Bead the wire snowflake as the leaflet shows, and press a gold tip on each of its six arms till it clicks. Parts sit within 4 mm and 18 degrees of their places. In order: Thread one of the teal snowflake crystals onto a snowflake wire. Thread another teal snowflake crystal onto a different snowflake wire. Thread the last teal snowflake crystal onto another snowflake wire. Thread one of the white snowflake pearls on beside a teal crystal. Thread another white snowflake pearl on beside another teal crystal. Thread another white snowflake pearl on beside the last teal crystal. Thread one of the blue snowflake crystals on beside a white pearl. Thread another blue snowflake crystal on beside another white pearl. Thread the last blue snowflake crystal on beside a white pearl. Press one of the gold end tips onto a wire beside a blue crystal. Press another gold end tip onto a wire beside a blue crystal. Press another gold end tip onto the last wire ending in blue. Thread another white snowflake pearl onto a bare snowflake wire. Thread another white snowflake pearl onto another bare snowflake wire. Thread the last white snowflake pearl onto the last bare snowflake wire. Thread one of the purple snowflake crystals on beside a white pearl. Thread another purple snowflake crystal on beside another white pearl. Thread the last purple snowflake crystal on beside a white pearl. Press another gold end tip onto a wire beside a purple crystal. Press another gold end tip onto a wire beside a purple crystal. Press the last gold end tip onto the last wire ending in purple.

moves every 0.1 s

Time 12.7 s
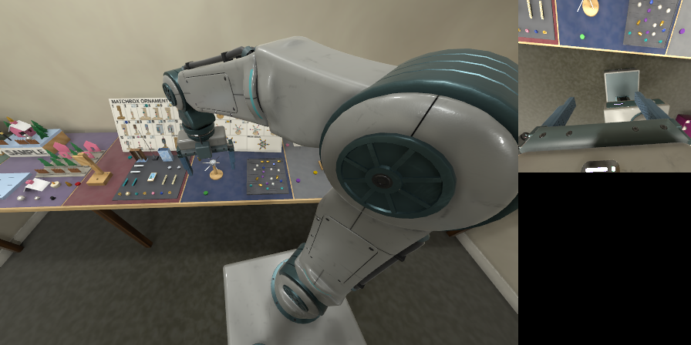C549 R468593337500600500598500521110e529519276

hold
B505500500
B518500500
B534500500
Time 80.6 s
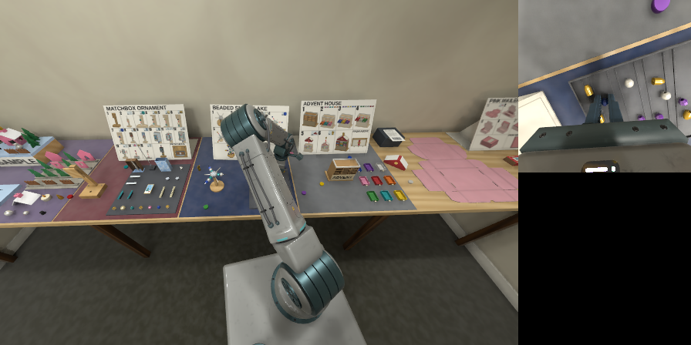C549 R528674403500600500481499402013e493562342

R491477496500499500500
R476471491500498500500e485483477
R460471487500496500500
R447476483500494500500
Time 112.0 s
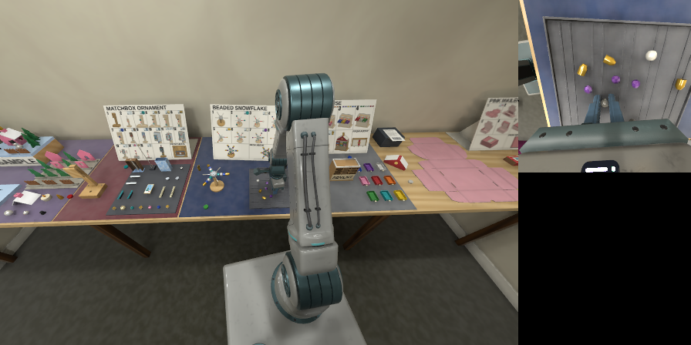C549 R521675375500600500483500599015e523540332

R497482500
R484471501
R469464503500501500500
R454464504500502500500
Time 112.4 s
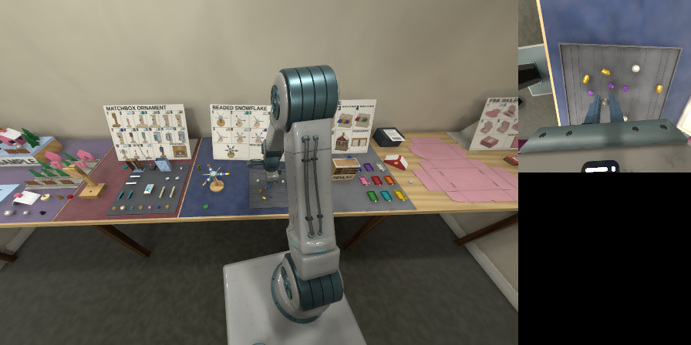C549 R512662376500600500484500599015e521534324

R446468505500502500500
R441473505500502500500e474497486
R439476505500502500500
R437479505500502500500
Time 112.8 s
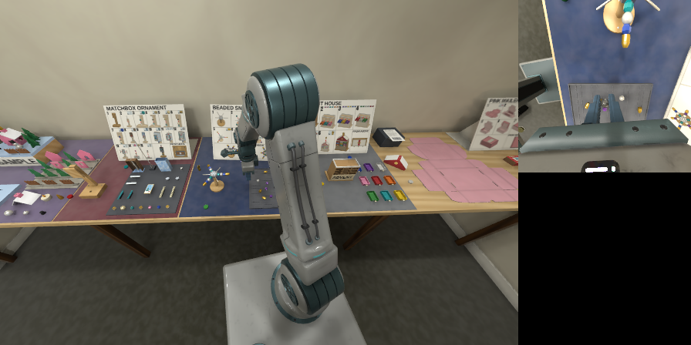C549 R486650378500600501487499599015e511532317

R437481506500503500500
R436484506
R435487506500502501500
R435491506500502501500
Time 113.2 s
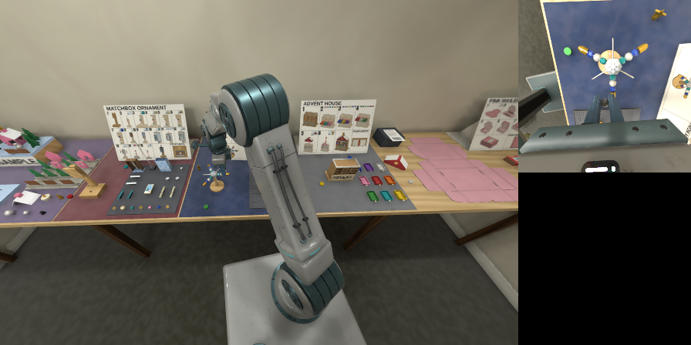C549 R459644381500600501491499600015e500536317

R435494506500503500500
R437501506500503500500
R443509506e465528510
R460519505500502501500
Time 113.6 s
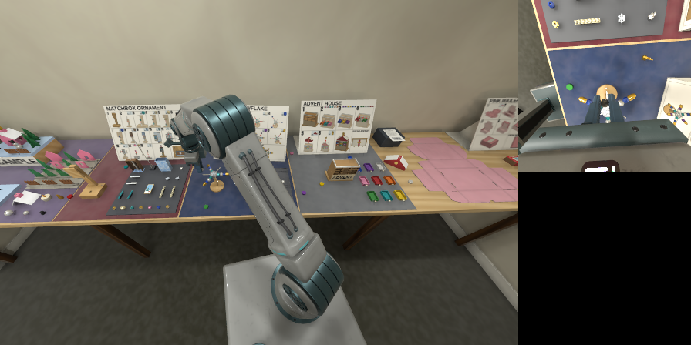C549 R433645383501600500494500600015e485547321

R476525504500502501500
R491523502
R500517501
R503509500
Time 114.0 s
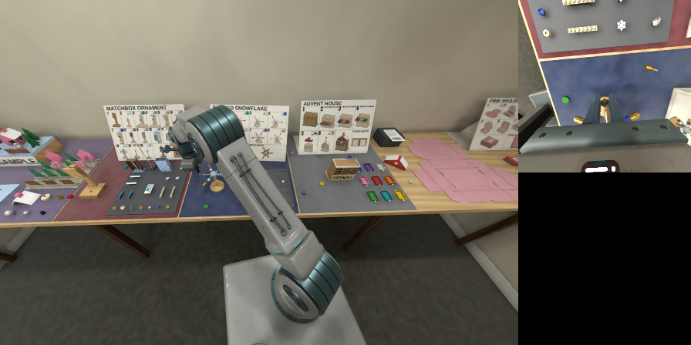C549 R430654384500600500495500600015e480553325

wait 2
R500499500
hold
R503500500
R506500500
